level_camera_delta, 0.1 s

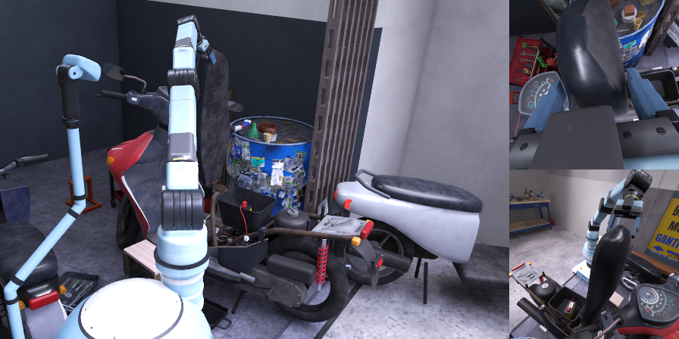R -217 340 2153, 29 72 64, 86 10 -50, 85. Camera 1674, 3 39 92, 100 -7 0

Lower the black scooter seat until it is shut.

R499501500500500500460
